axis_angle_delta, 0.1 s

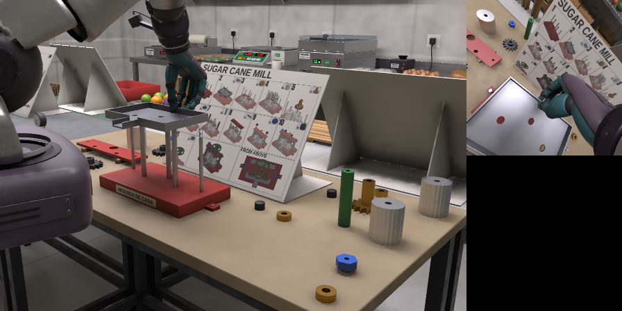R 480 365 188, -26 -4 -96, 88 39 -26, 0, tips 15 41 124, 21 53 125, 4 52 125, -13 49 122, -28 51 109. Base. Camera -14 -616 391, 53 80 -28, 83 -55 1

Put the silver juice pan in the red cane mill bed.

position: 0.0 -0.2 -0.6; rotation: -0.20 0.81 -0.54 0.9; thumb: 0.3 4.1 -2.6; index: -0.3 -2.8 -1.6; middle: 0.0 -0.5 -0.2; ring: 0.1 -0.5 -0.3; little: 0.0 0.0 0.0
base: 0.0 0.0 0.0
